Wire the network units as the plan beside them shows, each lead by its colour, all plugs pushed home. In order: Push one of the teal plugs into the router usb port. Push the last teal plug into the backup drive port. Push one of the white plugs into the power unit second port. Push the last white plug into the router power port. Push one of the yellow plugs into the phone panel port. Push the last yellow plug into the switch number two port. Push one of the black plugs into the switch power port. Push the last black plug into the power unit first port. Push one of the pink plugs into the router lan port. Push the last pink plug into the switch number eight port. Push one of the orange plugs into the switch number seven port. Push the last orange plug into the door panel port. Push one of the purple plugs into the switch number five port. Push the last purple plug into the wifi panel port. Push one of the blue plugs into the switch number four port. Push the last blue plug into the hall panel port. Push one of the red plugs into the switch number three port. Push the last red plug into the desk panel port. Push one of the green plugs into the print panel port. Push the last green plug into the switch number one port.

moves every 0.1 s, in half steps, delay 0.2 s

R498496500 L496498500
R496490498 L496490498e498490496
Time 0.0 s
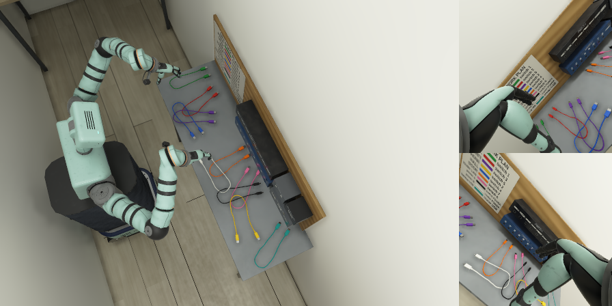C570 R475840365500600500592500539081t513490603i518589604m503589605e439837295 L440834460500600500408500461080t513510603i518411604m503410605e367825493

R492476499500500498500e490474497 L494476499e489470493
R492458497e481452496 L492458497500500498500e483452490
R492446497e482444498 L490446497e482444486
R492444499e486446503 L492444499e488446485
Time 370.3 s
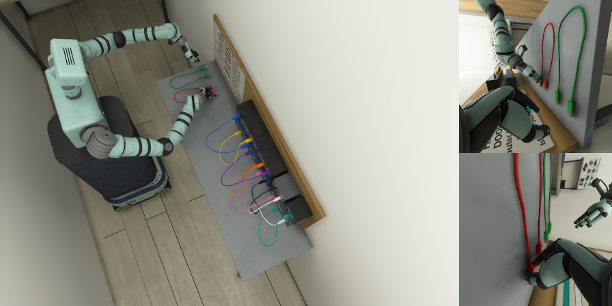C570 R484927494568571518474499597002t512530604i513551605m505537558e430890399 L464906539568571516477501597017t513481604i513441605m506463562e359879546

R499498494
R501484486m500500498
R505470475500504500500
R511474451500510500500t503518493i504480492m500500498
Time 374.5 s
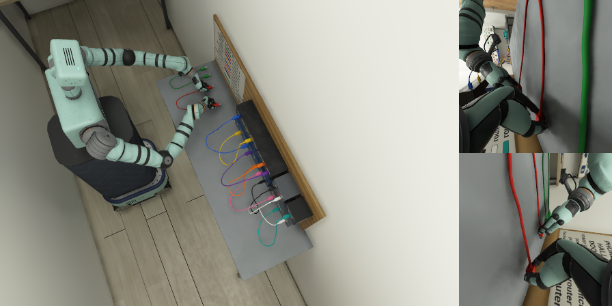C570 R488923476570571511485500599003t512529604i513551605m505538552e430892384 L477928505569570517475501597004t512472605i513447606m506463562e371889525

Lt503478490i505524488m500500497
Lt503476489i505525487
Lt503476489i505526487m500500497
hold
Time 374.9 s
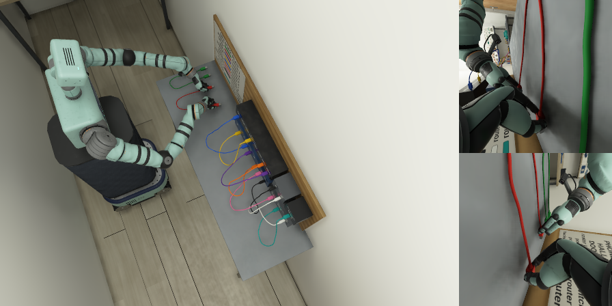C570 R488923476570571511485500599003t512529604i513551605m505538552e430892384 L478928505569570517475501597001t513470604i513449605m506463560e372889525

R498492500 L496498502m500500497
R494472499 L492482501
R491446495 L486460499
R489418491 L475432495t502483493i503520492m500500498
R486402485500498500500t502514495i502486495 L467410489500498500500t501486495i502517494m500500498
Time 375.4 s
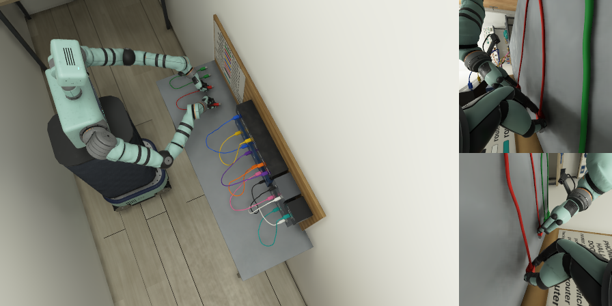C570 R488919476570571511485500599003t512529604i513551605m506538552e431891382 L477926505569571518475500597001t513470604i514449605m506463557e370888528

R473406469500492500500t502516494i503484494 L468400483500494500500t502484494i502519492m500500498
R455420450502488500500t502519493i503481493 L471398477500488500500t503481492i501522490m500500498
R445438435502486500500t503521491i504479491e499486428 L466404463500478502500t504478490i505524489
R442448428502484500500t503523489i504477489e494486420 L457410452500468502500t504475489i504526487m500499498
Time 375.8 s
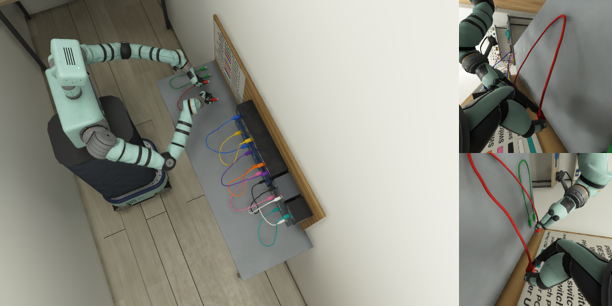C570 R483900471570571514481499598003t512529604i513551605m506538552e435885373 L471907503568571520471500596002t512471604i513449605m506463554e367884536

R438452426502484500500t504526488i505475488e491478416 L449416451500464500500
R438452430502484500500e489470417 L445420451498462498500t505476489e516504480
R441450432500484502500e486462419 L445422451498462498500e529500469
R443452434500484502500 L449426453500464500500
